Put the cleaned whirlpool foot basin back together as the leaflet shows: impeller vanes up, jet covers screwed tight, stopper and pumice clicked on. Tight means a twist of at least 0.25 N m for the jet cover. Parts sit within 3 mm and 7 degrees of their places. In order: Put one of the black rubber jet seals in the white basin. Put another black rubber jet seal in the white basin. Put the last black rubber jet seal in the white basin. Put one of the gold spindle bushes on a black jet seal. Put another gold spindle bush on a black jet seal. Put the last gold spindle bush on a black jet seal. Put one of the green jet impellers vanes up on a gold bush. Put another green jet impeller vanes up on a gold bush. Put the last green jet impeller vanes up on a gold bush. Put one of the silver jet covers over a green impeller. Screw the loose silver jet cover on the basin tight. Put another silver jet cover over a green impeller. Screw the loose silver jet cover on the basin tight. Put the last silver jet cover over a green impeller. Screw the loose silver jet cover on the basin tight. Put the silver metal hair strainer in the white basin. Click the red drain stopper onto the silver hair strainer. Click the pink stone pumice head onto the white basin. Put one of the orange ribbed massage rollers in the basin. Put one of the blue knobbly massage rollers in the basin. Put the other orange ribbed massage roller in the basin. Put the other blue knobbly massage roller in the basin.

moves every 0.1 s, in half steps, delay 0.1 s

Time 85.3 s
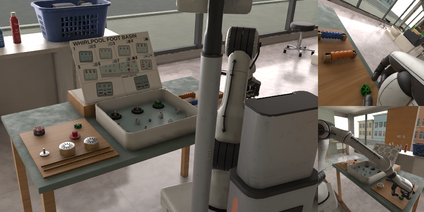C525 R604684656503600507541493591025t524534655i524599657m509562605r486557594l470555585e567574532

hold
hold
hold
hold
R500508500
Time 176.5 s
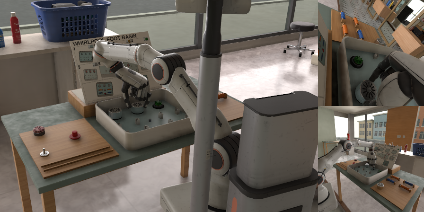C525 R478675634503600500599497489030t513531676i522602678m509563590r486560580l469559573e510605556

Rt509513499i501488498r500501499
R504500502t502505499i501496499m500499501r500499500
R504498502t498500500i500501500
Rt499499500i500501500
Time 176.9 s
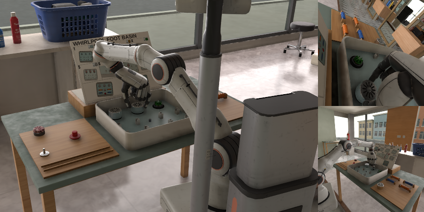C525 R478675634504600500599496489033t513530676i522603678m509563589r486560580l469559572e510605556

R504492500t500499500i500502500
R506472500500496500500t501499500i500502500
R510450497500490500500t502495500i500505500m500499503r500500502l500499502
R532432496500478500500t506495500m500499508r500499502l501497504
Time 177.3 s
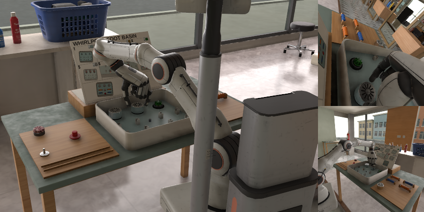C525 R478672635504600500599496491036t513527676i522605678m509563590r486560580l469559572e510604555

R556428494500468500500t506497500m500500509r500498508l501497508
R578448493500466500500t505500500i499501500m500500509r500499506l501499505
R590476492500464500500t503501500m500500507r500499504l501500503
R592492492500464500500r500500503l501500502
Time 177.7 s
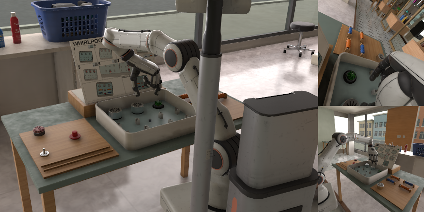C525 R494659634503600501598497518041t520523676i521609678m509562603r486558588l469556580e525585542

R591496490502464500500t502501500m500500503l500500502
R590498492502464500500r500500503l500500502
R588498492500464498500t501497500i500503500r500500503l500500503
R586498492500464498500r500500503
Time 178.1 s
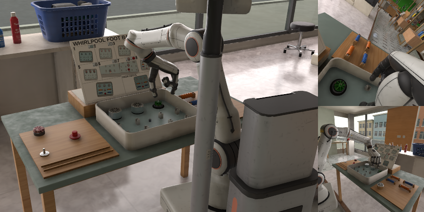C525 R511659632502600501591497542041t521524676i521609678m509562605r486558591l469556582e537576531

R584500492502464500500r500499502
R584502492502464500500l501499501
R586504490502464498500
R588506490502464498500
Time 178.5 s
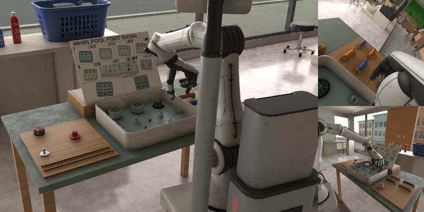C525 R532660631502600502573497569045t521521676i521612678m509562605r486557594l470555585e552569513

R586508490502464500500
R590510492502464500500
R592514494502464500500
R596526493502464500500
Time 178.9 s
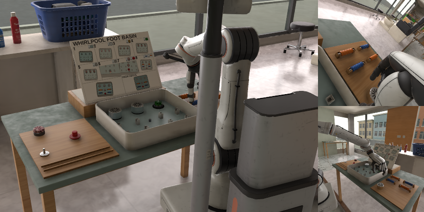C525 R548662629501600502553498584045t521521676i521612678m509562605r486557594l470555585e557568503

R594538491502466500500
R570546493502474498500
R540546497504484498500
R516536499
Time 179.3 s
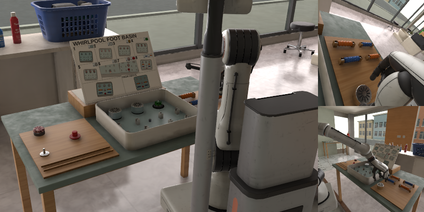C525 R565671628500600503532497595045t521521676i521612678m509562605r486557594l470555585e557569498

R504520498500498500500
R500508498500500500500
R502502500
hold
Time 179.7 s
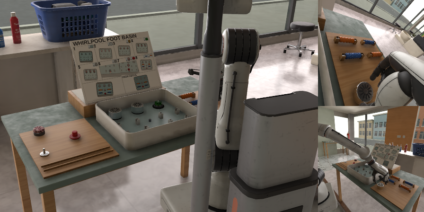C525 R566675628500600503530497595045t521521676i521612678m509562605r486557594l470555585e557568500

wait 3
R498500500
hold
R498500498
hold
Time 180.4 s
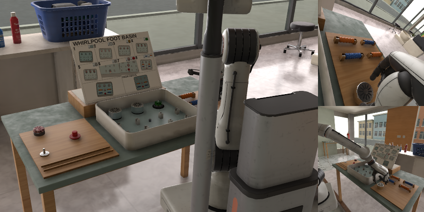C525 R566675628500600503531497595045t521521676i521612678m509562605r486557594l470555585e557568500

R500500500
hold
R500506500
R500516500
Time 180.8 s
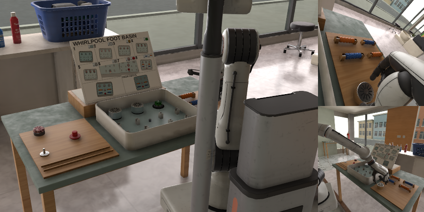C525 R566675629500600503530497595045t521521676i521612678m509562605r486557594l470555585e557568500

R500520498
R502518498
R502512500
R500506500
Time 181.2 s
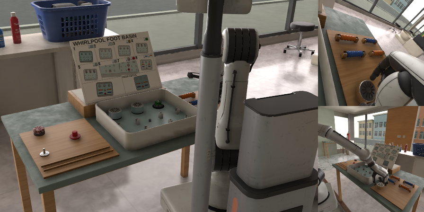C525 R566679628500600503530497595045t521521676i521612678m509562605r486557594l470555585e557568502

Rt500507500i500495500
R500500498t500512500i500489500
Rt500501500i500497500
Rt500505500i501496500m500500499r500500499l500501499
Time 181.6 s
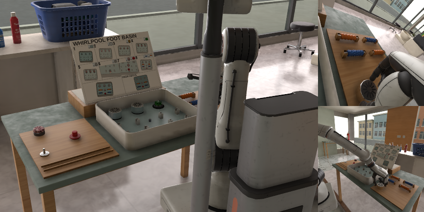C525 R566680628500600503531497595034t522528676i521605678m509562605r486557594l470555585e557568502

Rt500510499i501490499m500500496r500501496l501501497
R500500500t501518497i502483497m500499495r500500496l501501496
R500496500m500500495r500500496l501501496
R502490500t502518497i502482497m500500495r500500496l501501496
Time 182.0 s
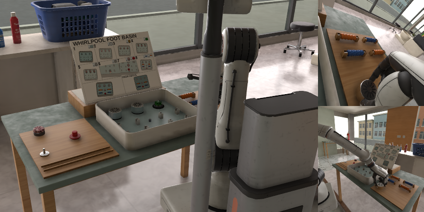C525 R566680628500600503531497595032t521530676i522604678m509562602r486557590l470556582e557568502

R502484500t501518497m500500496r500500496
R500478498m500500496r500501496l500501497
R500472498m500500496r500501496l500500497
R500466500m500500496r500501496l500501497
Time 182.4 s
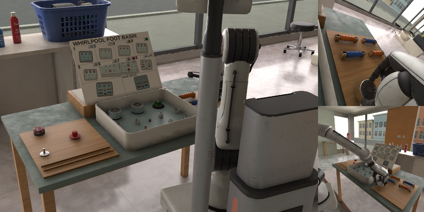C525 R566677628500600503531497595031t522530676i522603678m509562596r486557585l470557577e557568501

R500472500m500500496r499501496l500501497
hold
Rm500502498r499502498l500501498
hold
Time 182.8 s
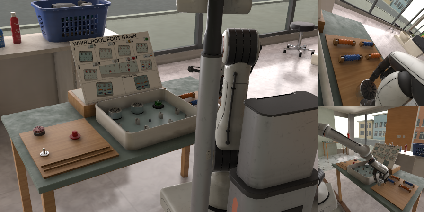C525 R566672628500600503531497595032t522530676i522603678m509562591r486558581l469559573e557568498

hold
R496480500500486500500m500501499r500502499
R488460503500470500500
R478454508500464500500
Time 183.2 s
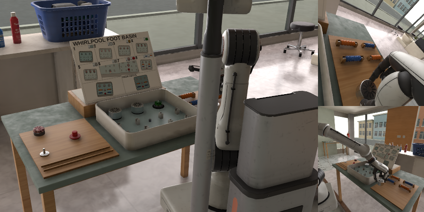C525 R565668629500600503520497598033t522530676i522603678m509564589r486561579l469559572e557569497

R469460510500460500500
R461468513500456502500
R453472515500452502500
R451478515500452502500
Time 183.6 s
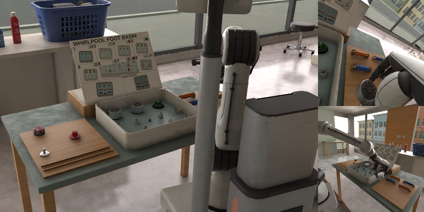C525 R557661632501600503487497599033t522530676i522603678m509564589r486561579l469559572e557568499

R449482516500450504500
R451486515500450504500
R453488517500450504500
R453492515500450504500
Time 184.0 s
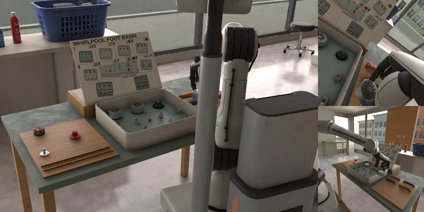C525 R546657635500600503451497587033t522530676i522603678m509564589r486561579l469559572e558569507

R453494515500450504500
R453494515498450504500
R453496515498452504500
R453498515500452502500
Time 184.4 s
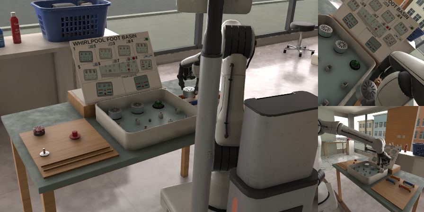C525 R535656639498600502422497563033t522530676i522603678m509564589r486561579l469559572e559570520

R455498513500450502500
R455496513498450502500
R453498515498452502500
R451500515498452502500
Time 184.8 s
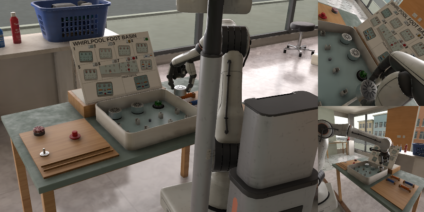C525 R527656642498600502406497534033t522530676i522603678m509564589r486561579l469559572e558573531

R453502513498450502500
R451504513498450502500
R451508515498452502500
R451514515498452500500
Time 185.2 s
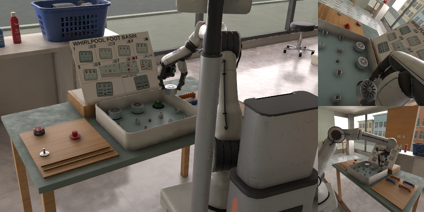C525 R516657646497600500400497496033t522530676i522603678m509564589r486561579l469559572e556581547

R451520515498452500500
R455530513498452500500
R461544511498452500500
R472548508498458500500
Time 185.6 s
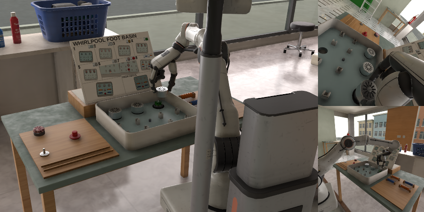C525 R505662649497600499409497460033t522530676i522603678m509564589r486561579l469559572e550594563

R486546505500470500500
R496536500500482500500
R500522498
R502510498
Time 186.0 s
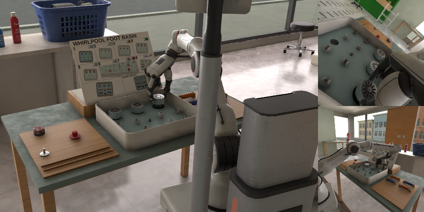C525 R502672650498600498419497442033t522530676i522603678m509564589r486561579l469559572e545605573

R502506498
hold
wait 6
R500500498
R500502498
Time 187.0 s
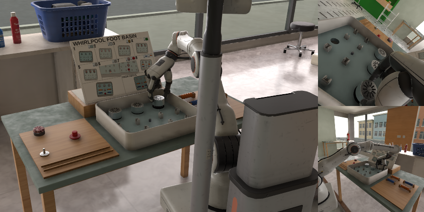C525 R503673650498600498418497442033t522530676i522603678m509564589r486561579l469559572e545605573

R500506498
R500506498
R500504498
R500500498500504502500
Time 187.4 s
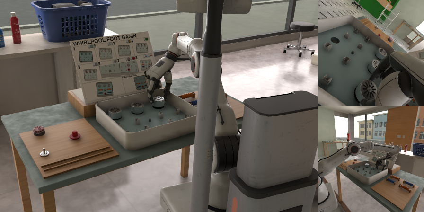C525 R502674650498600498418497442033t522530677i522603678m509564589r486561579l469559572e545606573

R502500498500528500500
R502500498500554500500
R502500498502566502500
R502500496502574502500
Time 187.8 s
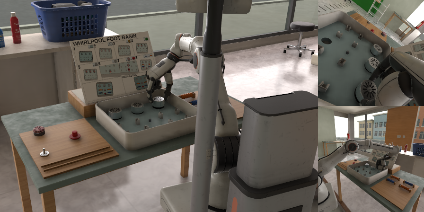C525 R503675650498600497408497461033t521530677i522603678m509564589r486561579l469559572e548599568

R502500496502580500500
R502498496504582500500
R502498496504580500500
R502498496504580500500t503518496
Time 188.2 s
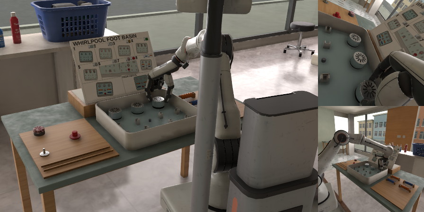C525 R503675650497600498402497518033t521530677i522603678m509564589r486561579l469559572e551584551

R502498496504570500500
R500498496506556500500
R500500496504550500500
R500500496502548498500
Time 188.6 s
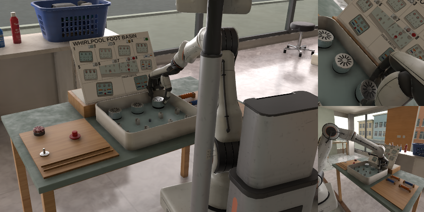C525 R503675650497600501425497566033t522530676i522603678m509564589r486561579l469559572e551576536

R500500496502544498500
R500500496502538498500
R500500496502534498500
R500500498502532498500
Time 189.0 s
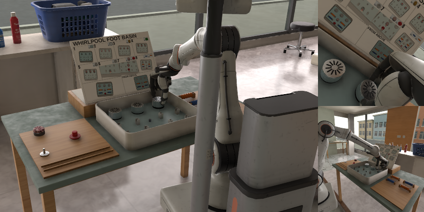C525 R503675649497600502450497587033t522530676i522603678m509564589r486561579l469559572e550573529

R500500498500532498500
R500500496500534498500
R500500496500536498500
R500500498500536498500
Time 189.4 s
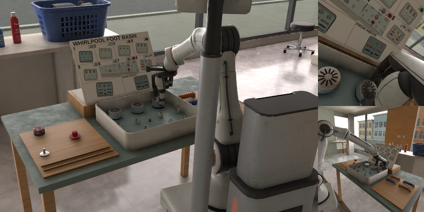C525 R503675649498600503474497596033t522530676i522603678m509564589r486561579l469559572e549572527

R500500498500536498500
R500500498500536498500
R500500498500538498500
R500500498500548496500
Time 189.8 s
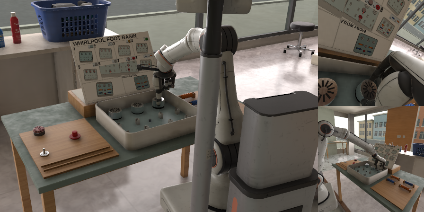C525 R502675649498600503501497600032t522530676i522603678m509564589r486561579l469559572e547573526

R498500498500568496500
R498500498500584498500
R500498500500588498500
R500498500498588498500
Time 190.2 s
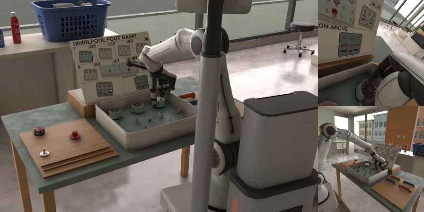C525 R502675649500600504555497583032t522530676i522603678m509564589r486561579l469559572e537578535

R498500500498586498500
R500500500498584498500
R500500500496580498500
R500500500496574498500
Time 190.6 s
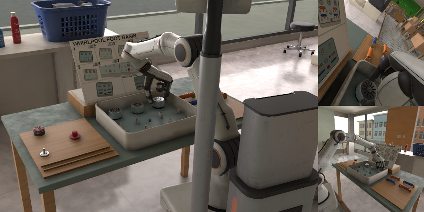C525 R502675649502600503594497533033t522530676i522603678m509564589r486561579l469559572e525590550

R502500502498570498500
R502500500498558500500
R502500500498530500500
hold
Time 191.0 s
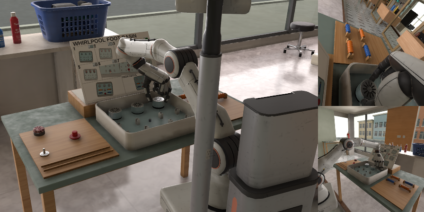C525 R502675650504600501599497487033t522530676i522603678m509564589r486561579l469559572e520603561

hold
hold
hold
R502498500t501515498i501485497
R504496500500496500500t500506499i500494499
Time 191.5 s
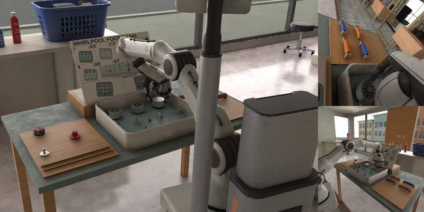C525 R502675650504600500599496486033t522530676i522603678m509564589r486561579l469559572e520603562

R504490500500470500500t500499500i500501500
R502484500500442500500
R502478498502428502500t500499500i501502500
R504480496502422502500t500499500i501502500
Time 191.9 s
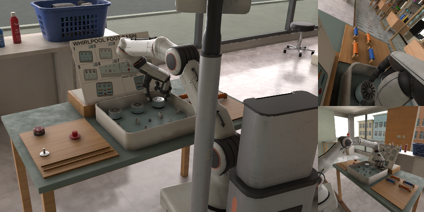C525 R502673650504600500597496522036t522527676i522605678m509564589r486561579l469559572e524592552

R502480496502416502500t500496500i500505500m500500501r500500501l500500501
R502484498502414502500m500499507r500499502l500499502
R502490498502412502500i499502500m500499508r500497509l501497507
R502496496502416502500m500500508r500498506l501498504
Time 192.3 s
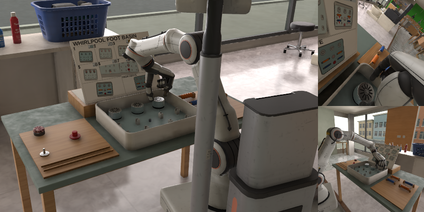C525 R502671650503600501570497572041t522524676i522609678m509563594r486560581l469559574e533581539

R502496496502420502500m500499508r500496506l501498507
R502496498502422502500t499500500m500499507r500498505l501499506
R504494498502432504500m499499505r500498504
R504494498502450504500r500500503
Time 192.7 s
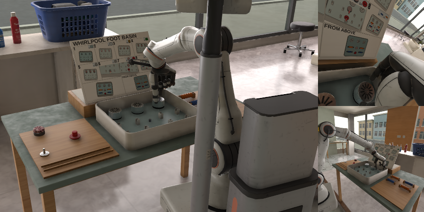C525 R502671649502600502516498599041t522524676i521609678m509562604r486556590l470556583e543574528

R504494498502460504500m500500501r500501502l500500501
R502498500502462504500r500501502
R502496500502464504500
R504496500500464502500
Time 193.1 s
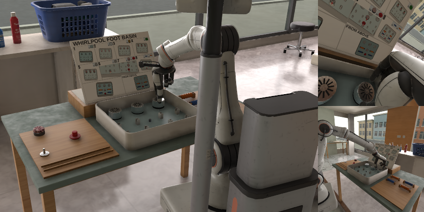C525 R502671649500600503484497599041t521524676i521609678m509562605r486557593l470556584e548572525

R504496500500462502500
R502498500500464502500
R502498500500464502500
R502498500500464502500
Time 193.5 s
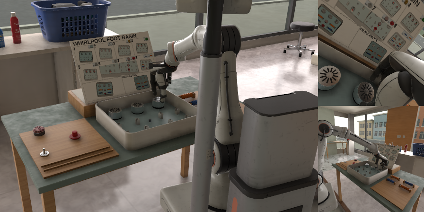C525 R503670649500600503457497590041t521524676i521609678m509562605r486557593l470556584e550572526

R502498500500464502500
R502500500498460502500
R502504500498452502500
R500504500500448504500
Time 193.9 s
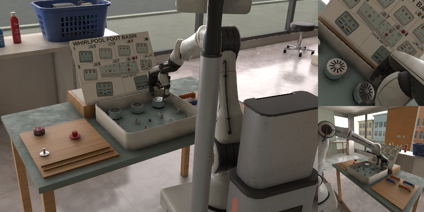C525 R503671650499600502429498570041t521524676i521609678m509562605r486557593l470556584e551574533

R502506500500446504500
R502508500498440502500
R500512500498428502500
R500514500498428502500t500504500i500496500
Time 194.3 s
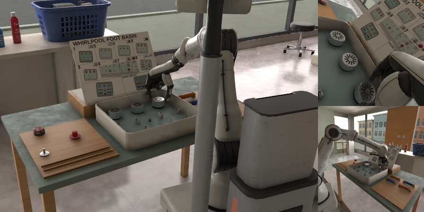C525 R502673650497600502404497529041t521524676i521609678m509562605r486557593l470556584e551580546

R502510498496456500500t500506500i500494500
R502506498i500494500
Rt500499500i500494500
R500500498498508502500t500504500i500495499
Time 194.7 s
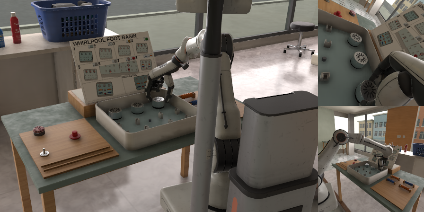C525 R503675650497600500401497510035t521528676i521604678m509562605r486557593l470556584e551584552

R502502498500540502500t501511499i501489498m500500496r500501497l501500497
R502500498500572500500t502519497i502484497r500500496l501501496
R502498496500576500500i502484497m500500495r500500496
R500498496502562500500t503519496i502482496m500500495r500500496l501501496
